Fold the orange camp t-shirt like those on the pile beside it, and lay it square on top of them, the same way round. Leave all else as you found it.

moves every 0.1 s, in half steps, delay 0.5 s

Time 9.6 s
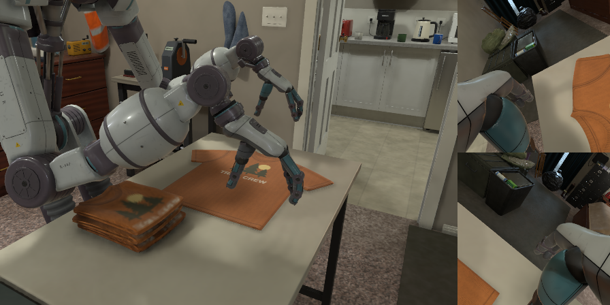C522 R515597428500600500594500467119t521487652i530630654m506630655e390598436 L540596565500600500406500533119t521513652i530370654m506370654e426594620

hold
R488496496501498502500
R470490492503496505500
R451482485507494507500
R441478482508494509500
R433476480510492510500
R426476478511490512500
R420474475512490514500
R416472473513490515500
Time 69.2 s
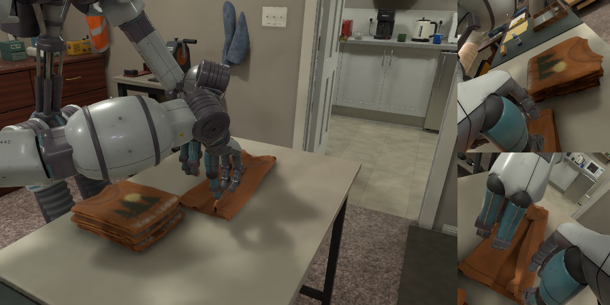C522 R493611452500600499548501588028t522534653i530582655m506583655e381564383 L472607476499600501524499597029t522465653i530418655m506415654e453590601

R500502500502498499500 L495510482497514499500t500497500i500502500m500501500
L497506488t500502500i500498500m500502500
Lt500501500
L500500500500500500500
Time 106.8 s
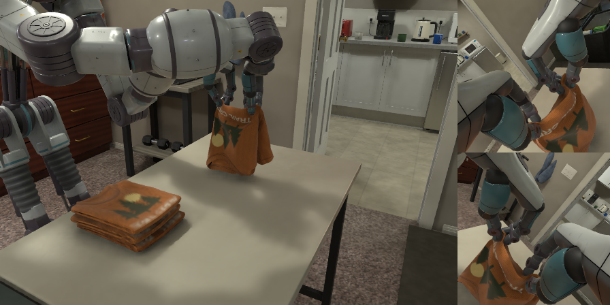C522 R513573502502599511512489599000t522549652i536567654m505571654e406527444 L490573518510599505411511457000t523447651i529428655m506433652e405594572

R462476466500520500500 L475474478500518500500e497498488
R462478466501518502500 L475478478500518500500e496498491
R463484467503518501500 L475482478501518502500
R464486469500516500500 L477486477501518502500
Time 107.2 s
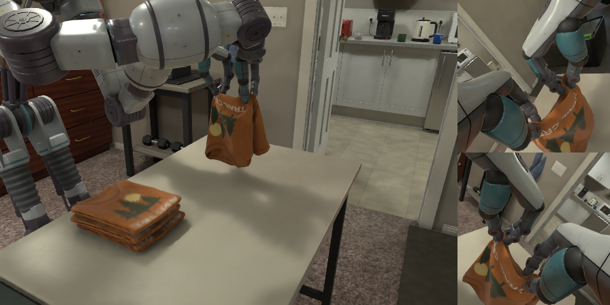C522 R508563498502599511523488597000t522549652i536567654m505571655e400525434 L487563516511599504406512467000t523447651i529428655m506433652e404593567

R466486468500516500500 L480486478500516500500
R468486471500514500500 L479488480500514500500
R471490472501512502500 L480490482500512500500
R479492480501508502500 L485492486500510500500
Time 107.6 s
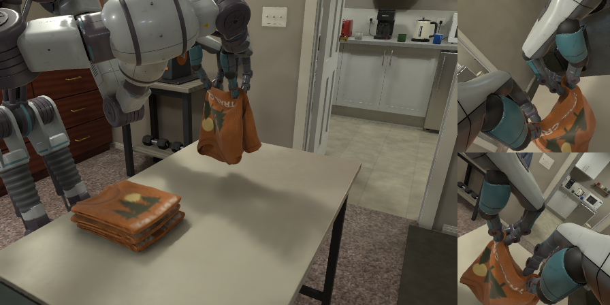C522 R500558492504599511536488593000t522549652i536567654m505571655e390524423 L482558512512599503403512480000t523447651i529428655m506433652e403593564

R490496490
hold
R500502500500500500500
R500500500
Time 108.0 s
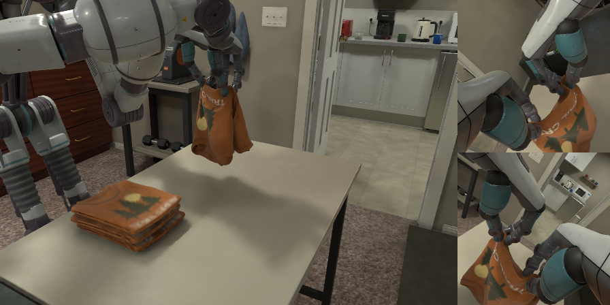C522 R494555486506599510545488588000t521549652i536566654m505571655e381525415 L478555508512599502401512490000t523447651i529428655m506433652e403592563

hold
L497500499
hold
hold
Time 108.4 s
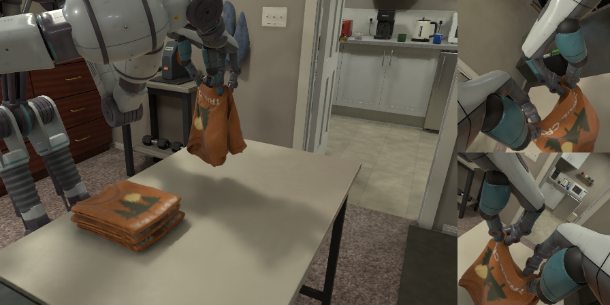C522 R492555484505599511548488587000t521549652i536566654m505571655e378525412 L477554506512599501401512493000t523447651i529428655m506433652e403592562

L498500501
hold
hold
hold
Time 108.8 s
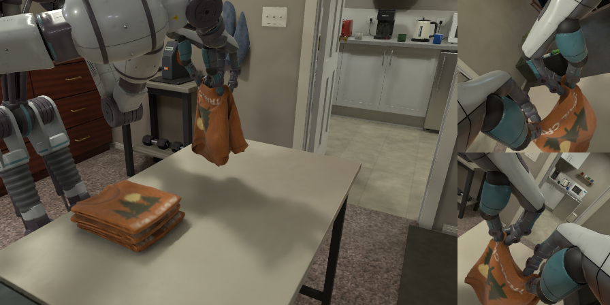C522 R491554484505599511548488587000t521549652i536566654m505571655e377525412 L477554506512599501401512493000t523447651i529428655m506433652e403592562

hold
hold
hold
hold
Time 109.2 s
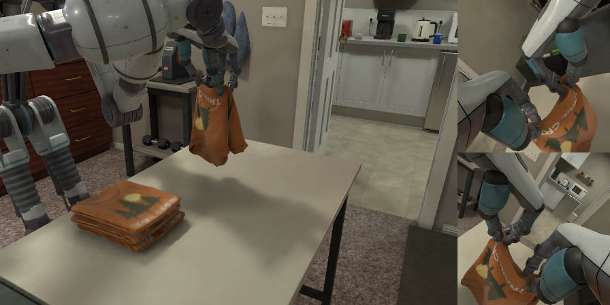C522 R492555484505599511548488587000t521549652i536566654m505571655e377525412 L476554506512599501401512493000t523447651i529428655m506433652e402592562

hold
hold
hold
hold
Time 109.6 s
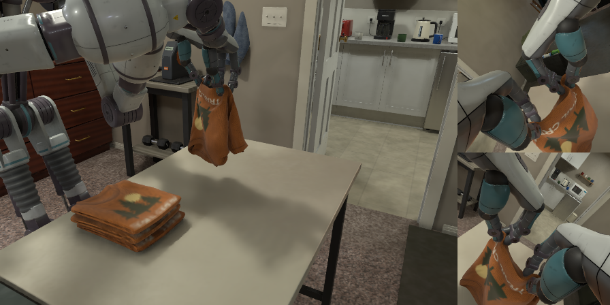C522 R492555484505599511548488587000t521549652i536566654m505571655e377525412 L476554506512599501401512493000t523447651i529428655m506433652e402592562

hold
hold
hold
hold
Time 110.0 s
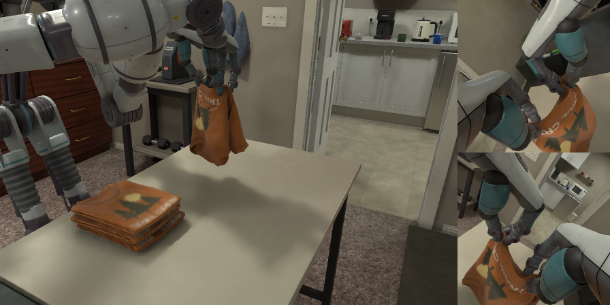C522 R492555484505599511548488587000t521549652i536566654m505571655e377525412 L476554506512599501401512493000t523447651i529428655m506433652e402592562

hold
hold
hold
hold
hold
